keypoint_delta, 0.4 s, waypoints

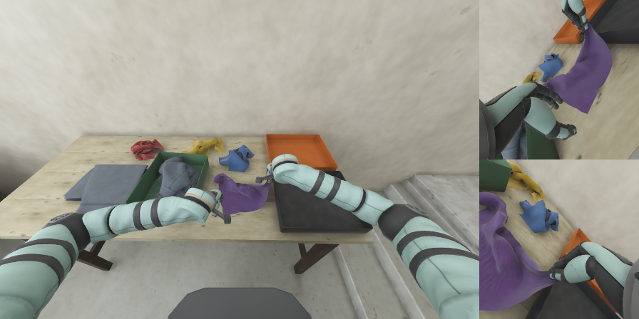R 124 526 413, 0 100 0, 0 0 100, 0, tips 14 36 105, 18 43 106, 3 41 106. L -82 538 298, -1 100 0, -14 -1 -99, 44, tips 13 -11 105, 18 -69 106, 4 -67 105. Base. Head 0 40. Camera 1429, 0 70 71, 100 0 0

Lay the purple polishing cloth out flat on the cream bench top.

R500500500t506541471i496470481m502485490 L524540516494500508510499495t500499500i500503500m500501500 B500500500
